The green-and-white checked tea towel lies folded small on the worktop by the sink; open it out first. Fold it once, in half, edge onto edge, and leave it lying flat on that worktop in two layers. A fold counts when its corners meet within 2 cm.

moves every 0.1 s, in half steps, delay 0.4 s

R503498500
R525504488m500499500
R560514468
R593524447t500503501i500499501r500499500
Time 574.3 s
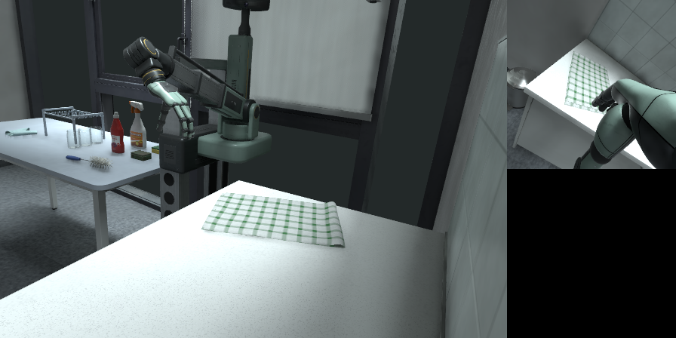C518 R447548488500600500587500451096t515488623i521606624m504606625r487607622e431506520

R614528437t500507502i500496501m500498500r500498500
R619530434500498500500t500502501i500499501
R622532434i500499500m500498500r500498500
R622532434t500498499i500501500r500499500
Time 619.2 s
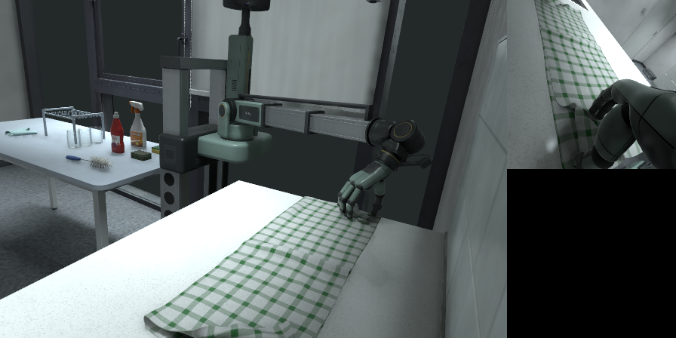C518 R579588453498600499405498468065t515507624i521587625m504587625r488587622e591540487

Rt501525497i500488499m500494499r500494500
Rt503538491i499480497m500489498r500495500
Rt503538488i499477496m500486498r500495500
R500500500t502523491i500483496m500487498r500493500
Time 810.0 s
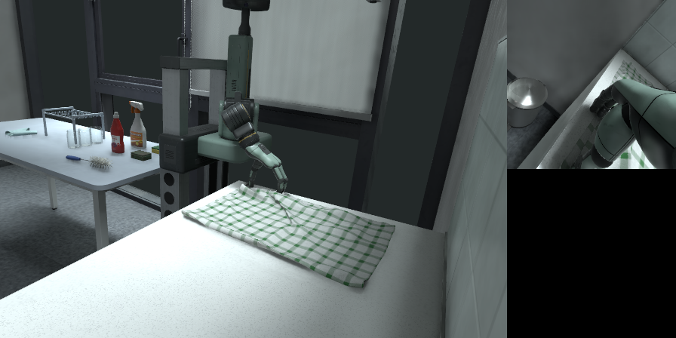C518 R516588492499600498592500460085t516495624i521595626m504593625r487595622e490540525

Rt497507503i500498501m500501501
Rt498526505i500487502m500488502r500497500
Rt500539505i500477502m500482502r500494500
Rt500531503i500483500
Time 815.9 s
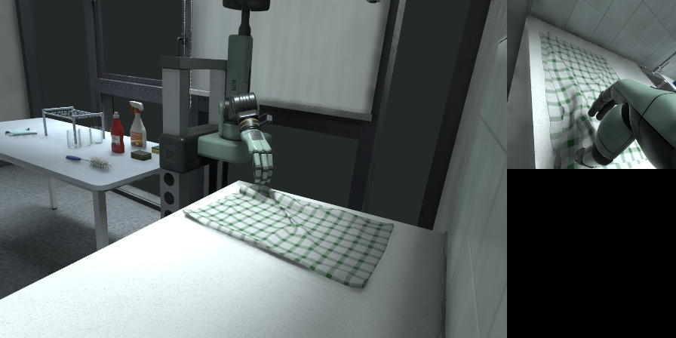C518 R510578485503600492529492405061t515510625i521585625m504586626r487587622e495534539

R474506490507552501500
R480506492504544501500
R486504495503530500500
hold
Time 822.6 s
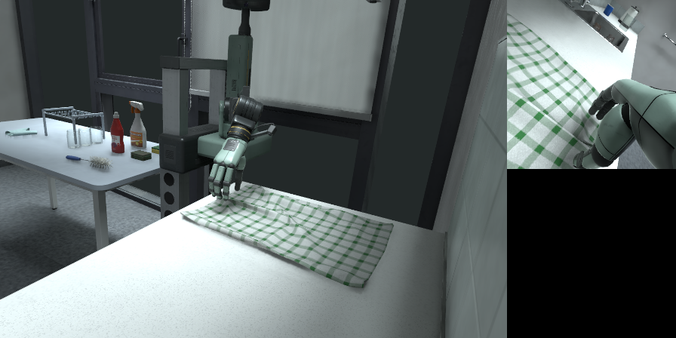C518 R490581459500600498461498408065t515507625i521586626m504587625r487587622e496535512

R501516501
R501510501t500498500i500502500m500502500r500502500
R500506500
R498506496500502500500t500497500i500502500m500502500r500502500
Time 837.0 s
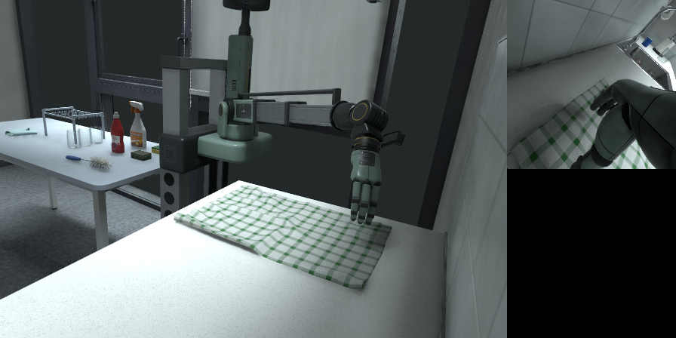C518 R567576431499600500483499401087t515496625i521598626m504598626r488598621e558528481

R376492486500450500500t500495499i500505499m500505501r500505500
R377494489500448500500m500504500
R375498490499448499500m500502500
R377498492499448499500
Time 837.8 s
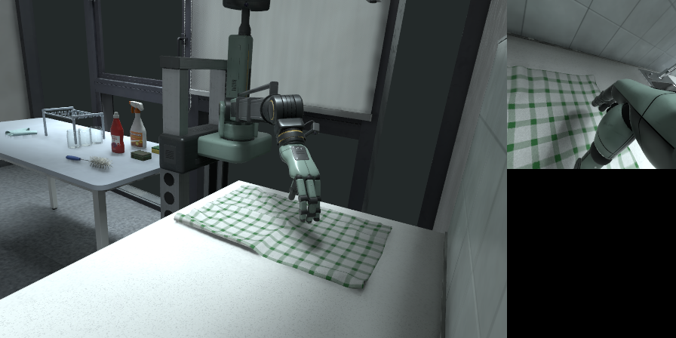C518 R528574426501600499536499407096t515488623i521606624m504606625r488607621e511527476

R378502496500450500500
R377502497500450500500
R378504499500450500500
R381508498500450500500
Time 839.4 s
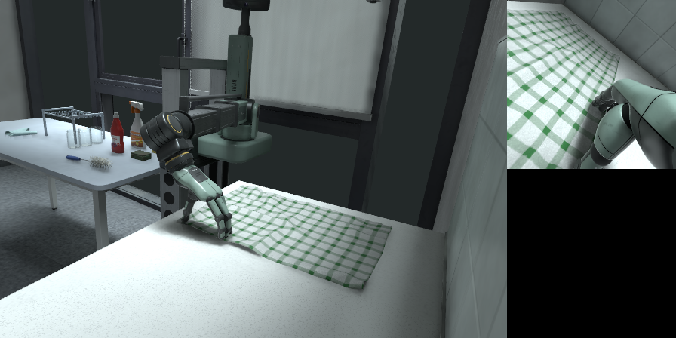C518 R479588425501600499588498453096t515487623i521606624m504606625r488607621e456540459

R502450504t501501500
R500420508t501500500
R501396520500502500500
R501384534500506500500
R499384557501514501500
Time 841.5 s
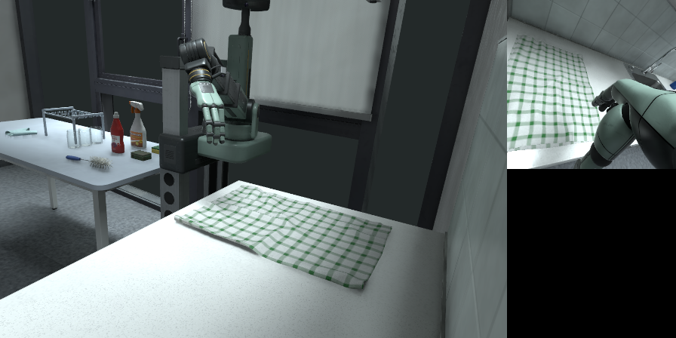C518 R475545475500600500539500408096t515487623i521606624m504606625r488607621e466503523

hold
hold
hold
hold
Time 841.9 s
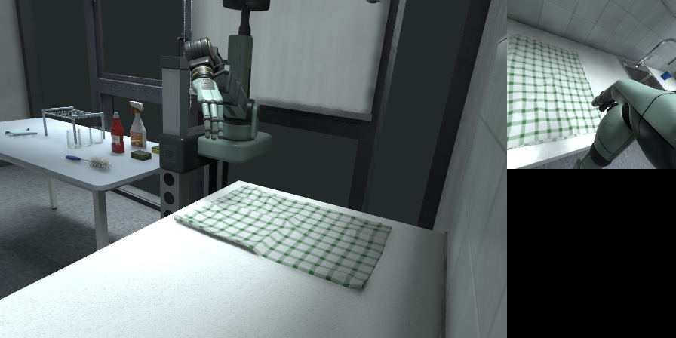C518 R475544478500600500535500406096t515487623i521606624m504606625r488607621e466503525

hold
hold
hold
hold
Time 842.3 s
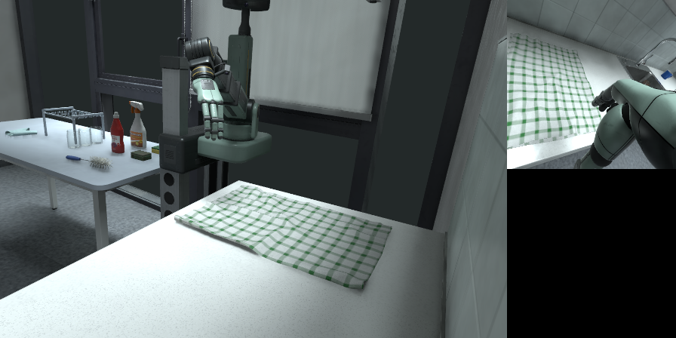C518 R475544478500600500535500406096t515487623i521606624m504606625r488607621e466503525

hold
hold
hold
hold
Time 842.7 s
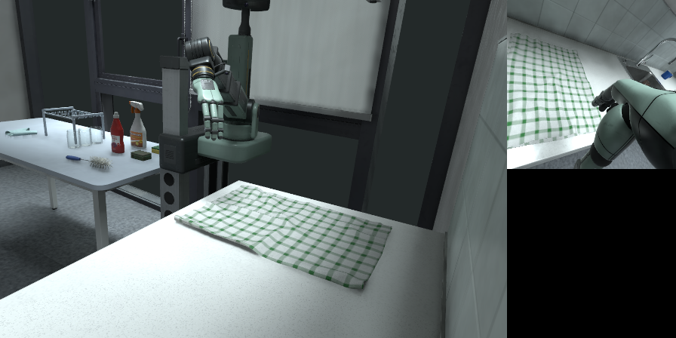C518 R475544478500600500535500406096t515487623i521606624m504606625r488607621e466503525

done
